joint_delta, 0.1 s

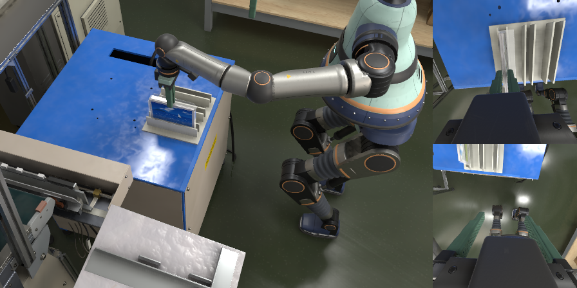R joints 118 -11 -74 52 -73 114 -109, 403 81 413, 0 0 -100, 0 -100 0, 80. L joints 85 27 -78 43 80 -93 16, 601 286 143, 0 0 -100, 0 -100 0, 9. Torso joints 257. Camera 242 1138 1172, 14 -58 -81, -96 -28 4

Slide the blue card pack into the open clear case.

L498498500499499501501512
